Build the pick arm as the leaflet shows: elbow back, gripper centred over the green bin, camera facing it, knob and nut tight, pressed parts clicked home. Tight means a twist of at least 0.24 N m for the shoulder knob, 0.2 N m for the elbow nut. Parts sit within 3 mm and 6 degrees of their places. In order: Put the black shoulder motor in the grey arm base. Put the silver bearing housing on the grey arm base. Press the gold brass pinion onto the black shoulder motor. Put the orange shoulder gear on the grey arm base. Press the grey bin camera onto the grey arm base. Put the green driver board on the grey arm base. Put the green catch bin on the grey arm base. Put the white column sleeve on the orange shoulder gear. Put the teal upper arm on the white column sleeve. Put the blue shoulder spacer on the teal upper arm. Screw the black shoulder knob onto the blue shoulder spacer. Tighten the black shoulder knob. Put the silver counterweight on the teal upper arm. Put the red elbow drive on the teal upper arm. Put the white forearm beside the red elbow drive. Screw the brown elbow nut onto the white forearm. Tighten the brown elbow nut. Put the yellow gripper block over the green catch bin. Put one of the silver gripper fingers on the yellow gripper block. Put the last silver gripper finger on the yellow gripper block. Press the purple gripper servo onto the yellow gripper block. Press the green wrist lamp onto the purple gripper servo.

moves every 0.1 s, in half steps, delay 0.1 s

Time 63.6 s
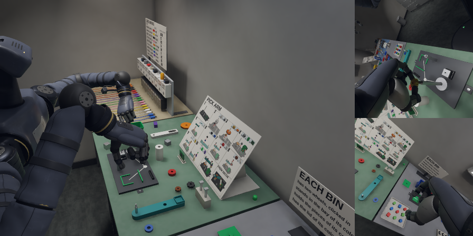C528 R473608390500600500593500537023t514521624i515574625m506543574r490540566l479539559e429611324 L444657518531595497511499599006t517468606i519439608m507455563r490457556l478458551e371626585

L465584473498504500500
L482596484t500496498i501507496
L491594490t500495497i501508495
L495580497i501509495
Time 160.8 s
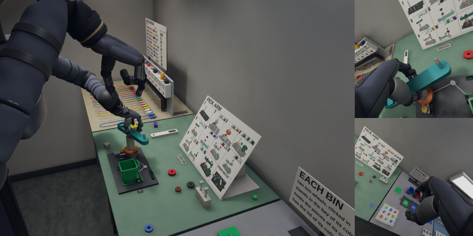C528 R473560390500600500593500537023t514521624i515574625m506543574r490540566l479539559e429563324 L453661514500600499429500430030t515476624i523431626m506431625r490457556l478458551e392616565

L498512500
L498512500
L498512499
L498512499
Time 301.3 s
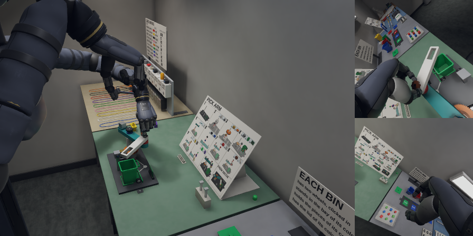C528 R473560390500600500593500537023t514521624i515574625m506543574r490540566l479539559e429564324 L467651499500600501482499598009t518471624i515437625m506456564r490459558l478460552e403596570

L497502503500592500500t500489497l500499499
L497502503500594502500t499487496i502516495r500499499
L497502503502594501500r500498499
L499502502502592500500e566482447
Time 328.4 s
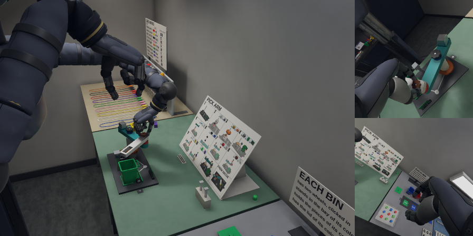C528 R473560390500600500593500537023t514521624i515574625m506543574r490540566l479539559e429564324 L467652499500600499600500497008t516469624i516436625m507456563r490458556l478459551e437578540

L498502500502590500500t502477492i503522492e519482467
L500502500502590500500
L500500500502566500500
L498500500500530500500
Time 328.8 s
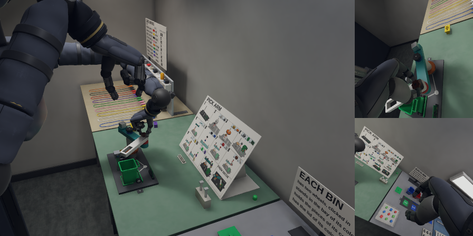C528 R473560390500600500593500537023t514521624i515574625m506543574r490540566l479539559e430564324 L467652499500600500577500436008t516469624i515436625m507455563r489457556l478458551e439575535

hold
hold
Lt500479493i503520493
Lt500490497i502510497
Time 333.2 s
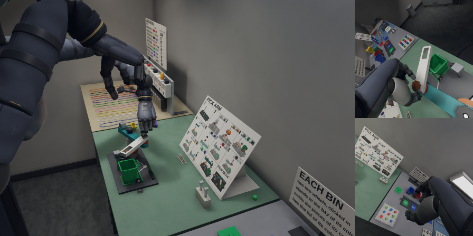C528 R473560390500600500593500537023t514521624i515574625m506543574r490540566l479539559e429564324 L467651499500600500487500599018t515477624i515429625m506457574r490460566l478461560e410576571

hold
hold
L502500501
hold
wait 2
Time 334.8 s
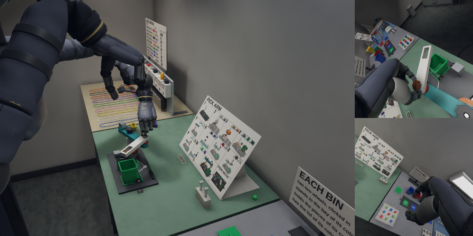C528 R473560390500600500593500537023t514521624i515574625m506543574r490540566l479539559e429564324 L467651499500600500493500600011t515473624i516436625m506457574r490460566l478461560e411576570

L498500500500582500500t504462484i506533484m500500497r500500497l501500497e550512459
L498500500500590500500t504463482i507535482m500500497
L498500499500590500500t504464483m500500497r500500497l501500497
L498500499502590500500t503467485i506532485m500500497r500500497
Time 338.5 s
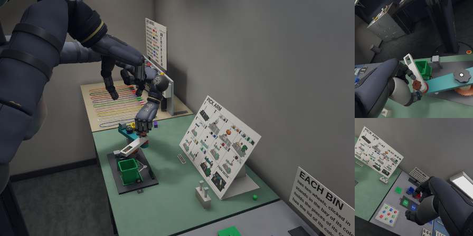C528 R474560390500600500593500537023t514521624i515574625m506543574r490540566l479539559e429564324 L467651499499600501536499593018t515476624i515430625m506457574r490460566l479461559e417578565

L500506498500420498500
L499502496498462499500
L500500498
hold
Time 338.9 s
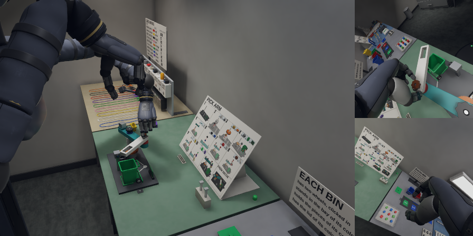C528 R473559390500600500593500537023t514521624i515574625m506543574r490540566l479539559e429564324 L467652499499600500490500599018t515476624i515430625m506457574r490460566l479461559e411577570

hold
Lt500495500i500503500
hold
hold
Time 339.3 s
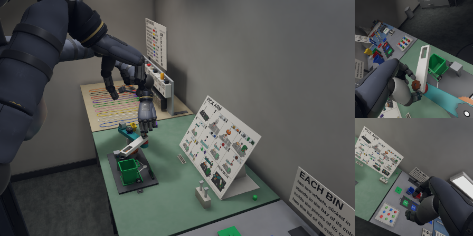C528 R473560390500600500593500537023t514521624i515574625m506543574r490540566l479539559e429564324 L467652499499600500490500600015t515474624i515431625m506457574r490460566l479461559e411577571

Lt500496500i500503500
Lt500496500
Lt500501500i500503500
Li500503501
Li500501501
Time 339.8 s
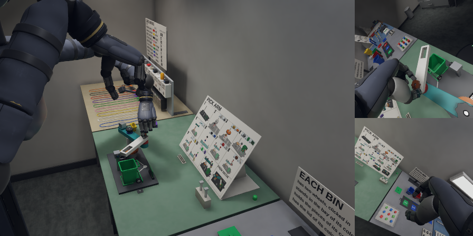C528 R473560390500600500593500537023t514521624i515574625m506543574r490540566l479539559e430564324 L467652499500600500490500600011t515472624i515434625m506457574r490460566l479461559e411577571

Lt502483495i502514495m500500499r500500499l500500499
Lt504466487i505529487m500500497r500500497l500500497
Lt506456477i508539477
Lt505458478m500500497r500500497
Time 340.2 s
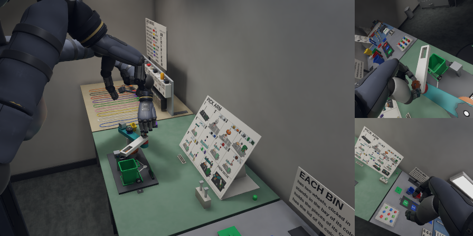C528 R473560390500600500593500537023t514521624i515574625m506543574r490540566l479539559e429564324 L467652499499600500490500600007t515469624i515437625m507457572r490460563l479461557e411577571

L500498500t505458478i508539478m500500497r500500497l501499498
L500498500500508500500m500500497l501499498
L500498498500522500500m500500497r500500497l501499498
L500498498500530500500m500500497r500499497l500500498
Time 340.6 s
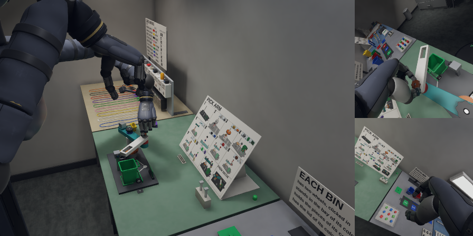C528 R473560390500600500593500537023t514521624i515574625m506543574r490540566l479539559e429564324 L467652499500600500498500600007t515468624i516437625m507457568r490460561l479460555e412578570

L500498498500532500500e523504482
L500498498500534500500m500500497r500499497l500500498
L501498498500534500500
L500498498500532500500
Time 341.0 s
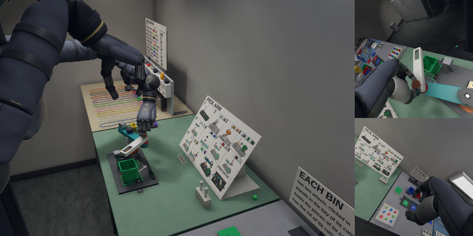C528 R473560390500600500593500537023t514521624i515574625m506543574r490540566l479539559e429564324 L467652499500600500523500597007t515468624i516437625m507457565r490459557l479460552e416579566

L500498498500532500500m500499498r500499499l500499499
L500498498500534500500
L499498496500534500500e524498478
L499498496500534500500m500499499r499499499l500499499
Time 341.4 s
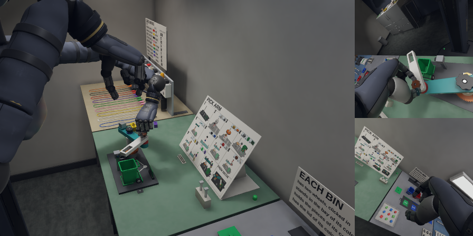C528 R473560390500600500593500537023t514521624i515574625m506543574r490540566l479539559e429564324 L467652499500600500546500589007t515469624i516437625m507456563r490458557l478459551e421580562

L500498498500534500500
L500500498500532500500
L500500498502532500500
L500498498502534500500e521492476
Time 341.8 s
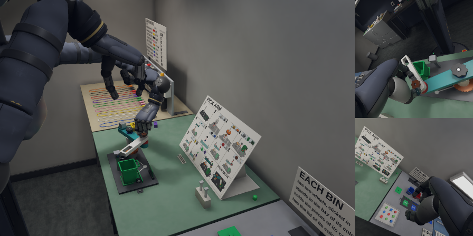C528 R473560390500600500593500537023t514521624i515574625m506543574r490540566l479539559e429564324 L467652499500600500567500574008t515468624i516437625m507455562r489458556l478458551e425581557

L500498498500534500500
L500498498500532500500
L497498497502532500500
L497498497502534500500
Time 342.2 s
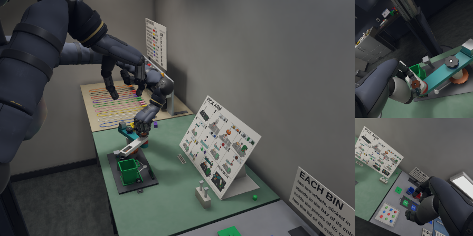C528 R474560390500600500593500537023t514521624i515574625m506543574r490540566l479539559e429564324 L467652499501600500585499553008t515469624i516437625m507455562r489458556l478458551e429580552

L500498498500534500500
L500498498500534500500
L500498498502532500500e519494475
L500498498502532500500
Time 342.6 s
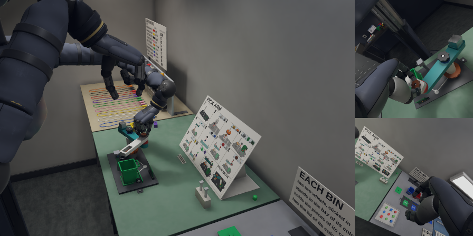C528 R473560390500600500593500537023t514521624i515574625m506543574r490540566l479539559e429564324 L467652499500600500594500533008t515468624i516436625m507455562r489458556l478458551e432580547

L498498499500534500500
L498498499500534500500
L498498499502534500500
L498498499502534500500e512490481
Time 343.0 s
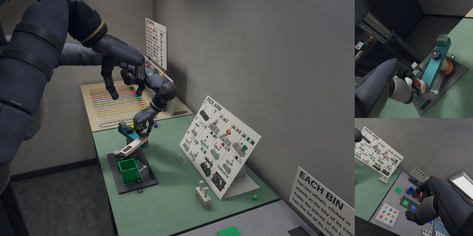C528 R474560390500600500593500537023t514521624i515574625m506543574r490540566l479539559e429564324 L467652499501600500600499508008t516468624i516436625m507455562r489458556l478458551e435579543

L498498499500534500500
L498498500500532500500
L498498500502532500500
L498498500502534500500
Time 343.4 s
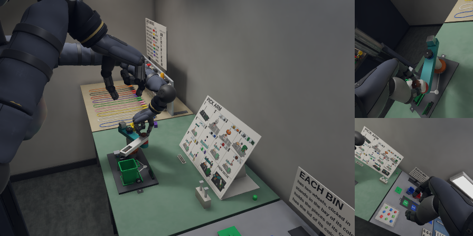C528 R474560390500600500593500537023t514521624i515574625m506543574r490540566l479539559e429564324 L467652499500600500599500483008t516468624i515437625m507455562r489458556l478458551e437578540

L498498500500534500500
L498498500500534500500e507488488
L498498500500534500500
L498498500502532500500
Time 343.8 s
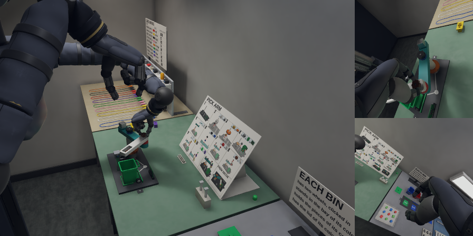C528 R474560390500600500593500537023t514521624i515574625m506543574r490540566l479539559e429564324 L467652499500600500590500456008t517468624i515437625m507455562r489458556l478458551e438576537

L498498500502532500500t503458477r500499500
L498496500500534500500
L500496502500534500500
L500498502500526500500
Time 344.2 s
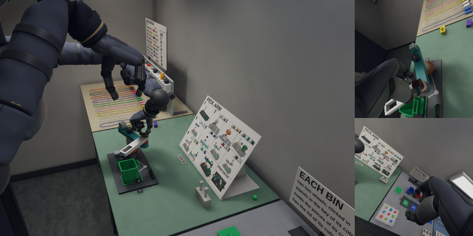C528 R474560390500600500593500537023t514521624i515574625m506543574r490540566l479539559e429564324 L467652499500600500578500437007t518468624i515436625m507455562r490457556l478458551e439575536

hold
hold
Lt501458477
hold
Lt499477492i504522492
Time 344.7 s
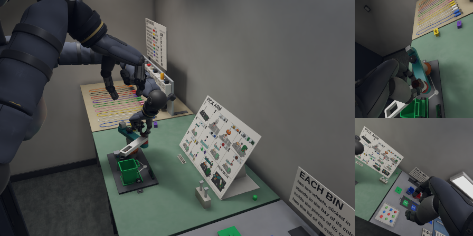C528 R473560390500600500593500537023t514521624i515574625m506543574r490540566l479539559e429564324 L467652499500600500575500433007t518468624i515436625m507455562r490457556l478458551e439575536

Lt501500500i500501500
Lt500501500i500499500
L500498500t500502500i500497500
Lt500503499i500497499
Lt499507500i500494500m500501503r500501502l500501501
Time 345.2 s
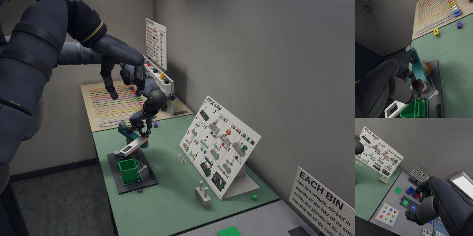C528 R473560390500600500593500537023t514521624i515574625m506543574r490540566l479539559e429564324 L467652499500600500575500433013t518472624i515433625m507455562r490457556l478458551e439575536

Lt498506500m500501506r500500504l501503503
Li500498501r500501504l500501504
L500498500500480500500t498501500i500501500m500500506r501503504l501501503e499496502
L499494502500446500500m499500506r500503504l501501506
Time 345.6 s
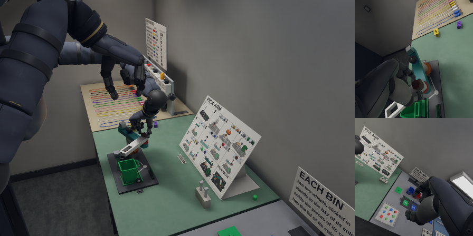C528 R473560390500600500593500537023t514521624i515574625m506543574r490540566l479539559e429564324 L467651499500600500578500438020t516477624i515429625m507456569r490458560l478460554e439575536

L499492502500420500500i500501500m499500502r500500504
L499498502500412500500m500500502r500499504e488516526
L501500504500412500500m500500502r500500502
L500500502498412500500m500500502r500500502
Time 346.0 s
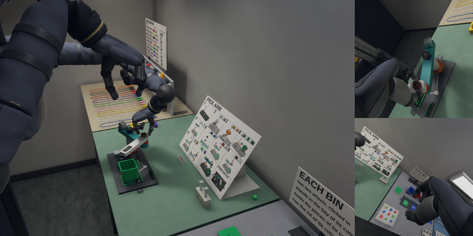C528 R473560390500600500593500537023t514521624i515574625m506543574r490540566l479539559e429564324 L467651499501600501600500497019t515477624i515429625m506456572r490459565l479461559e436578542

L498500500498412500500m500500502r500501501e472510548
L500500500500412500500r500500501
L500502500500412500500
L498506500498412500500e451506561
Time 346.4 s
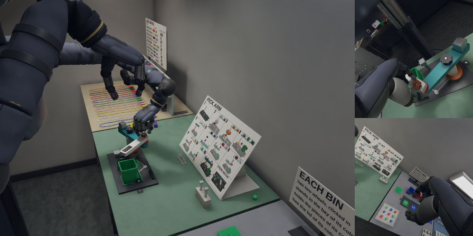C528 R473560390500600500593500537023t514521624i515574625m506543574r490540566l479539559e429564324 L467651499500600501580500560019t515477624i515429625m506456574r490460566l479461559e429580553

L498504500498432500500
L498502500498468499500
hold
hold
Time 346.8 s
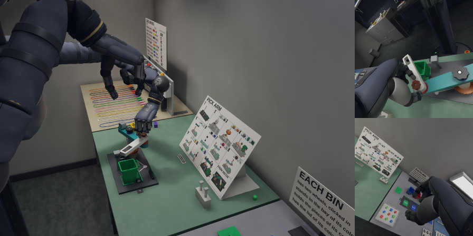C528 R473560390500600500593500537023t514521624i515574625m506543574r490540566l479539559e429564324 L467652499500600499558501582019t515477624i515429625m506456574r490460566l479461559e423580559

hold
hold
Lt500496500i500505500
hold
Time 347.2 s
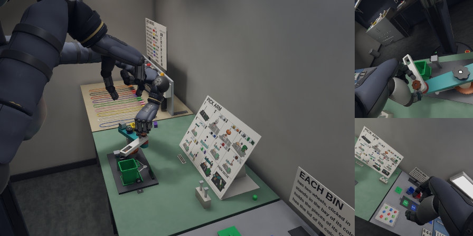C528 R473560390500600500593500537023t514521624i515574625m506543574r490540566l479539559e429564324 L467652499500600499558501581018t515477624i515430626m506456574r490460566l479461559e423580559

Lt500496500i500505500
Lt499496500i500506500
Li500506500
Lt500497500i500501499
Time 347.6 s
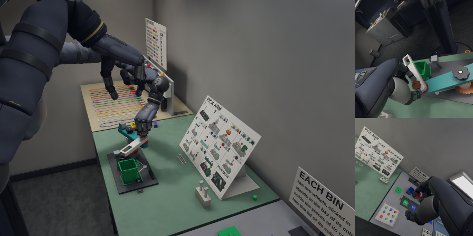C528 R473560390500600500593500537023t514521624i515574625m506543574r490540566l479539559e429564324 L467652499500600499558501581011t515472624i515436626m506456574r490460566l479461559e423580559

Lt501493498i502510497
Lt503476492i505526490m500500497r500500497l500499498
Lt505462482i508539480l501500497
Lt505459479i507543475m500500497r500500497
Lt505458478i504542474m500500497r500500497l501499497
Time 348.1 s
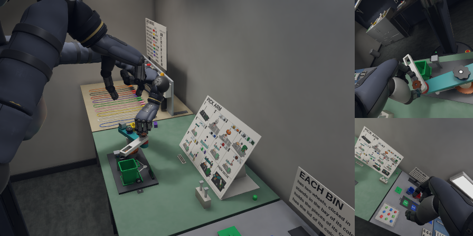C528 R474560390500600500593500537023t514521624i515574625m506543574r490540566l479539559e429564324 L467652499500600499558501581008t516470624i518438626m506456572r490460564l479461557e423581559

Lm500500497r500500497l500500497
Lm500500497r500500497
Lt507460479m500500497r500500497l500500498
hold
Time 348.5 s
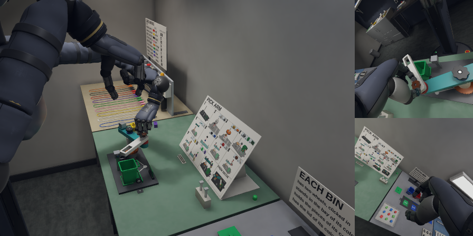C528 R473560390500600500593500537023t514521624i515574625m506543574r490540566l479539559e429564324 L467652499500600499558501581007t514469624i516437625m507456568r490460560l479461554e423581559

L500498500500502500500m500500497r500499497l500499498
L500500500500514500500
L498500499500528500500m500500497l500499499
L498500499502532500500e523494476
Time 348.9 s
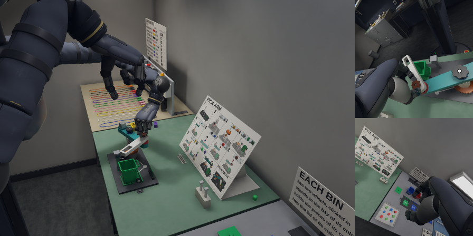C528 R473560390500600500593500537023t514521624i515574625m506543574r490540566l479539559e429564324 L467652499500600499564501577007t516469624i516437625m507456565r490459557l479460552e425581557

L498500500502534500500i509542475m500499498r499499499l500499499
L498500500500534500500
L499500502500534502500
L497500503500534502500t500460479r500498499l500499500
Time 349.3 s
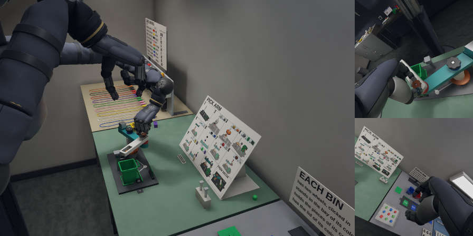C528 R474560390500600500593500537023t514521624i515574625m506543574r490540566l479539559e429564324 L467652498500600499581501559008t521469624i515437625m507455563r490458556l478459551e429580552

L497500503500532500500
L499500502502524500500
L499500502502516500500
L499500502500512500500
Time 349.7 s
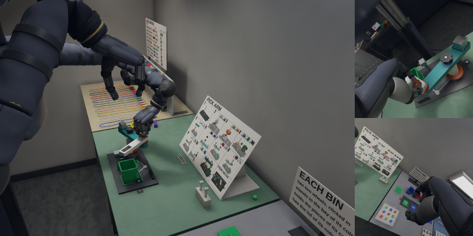C528 R473560390500600500593500537023t514521624i515574625m506543574r490540566l479539559e429564324 L467652498499600500592501540007t521468624i515437625m507455563r490457556l478458551e432581548

L499500502500512500500t497461479i509543474e506490492
L499500502502512500500
L499500502502512500500
L499500504500512500500
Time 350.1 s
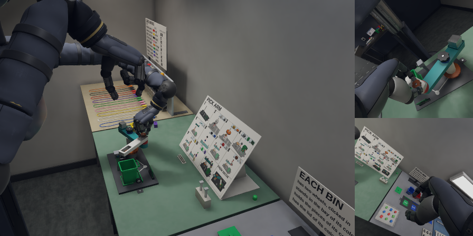C528 R473560390500600500593500537023t514521624i515574625m506543574r490540566l479539559e430564324 L467652498499600500594501533007t521468623i515436625m507455563r490457556l478458551e433579547

L499500504500512500500
L499500502500512500500
L499500502500512500500t496462480i509545473
L499500504500512500500
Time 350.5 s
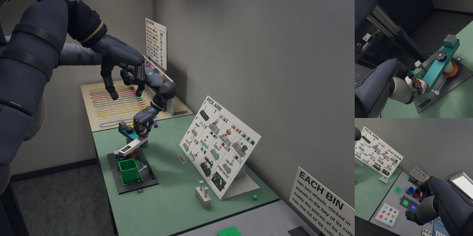C528 R473560390500600500593500537023t514521624i515574625m506543574r490540566l479539559e430564324 L467652498499600500597501525007t521468623i515436625m507455563r490457556l478458551e434580545

L499500504502512500500
L499500502502512500500
L499500502500512500500
L499500502500512498500
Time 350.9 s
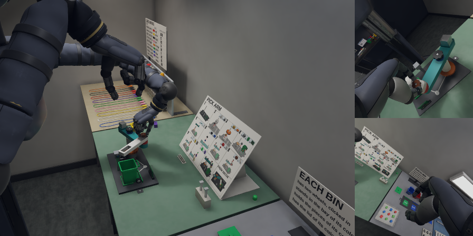C528 R473560390500600500593500537023t514521624i515574625m506543574r490540566l479539559e430564324 L467652498499600500599501517007t520468623i515436625m507455563r490457556l478458551e435580544

L499500502500512498500t495462480
L499500502500514500500
L499500502502514500500
L500500502502512500500
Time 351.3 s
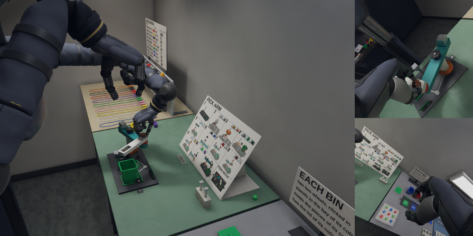C528 R473560390500600500593500537023t514521624i515574625m506543574r490540566l479539559e430564324 L467652498499600500600501508007t519468623i515436625m507455563r490457556l478458551e435579543

L500500502500512500500
L499500502500512500500
L498500500500496500500
hold
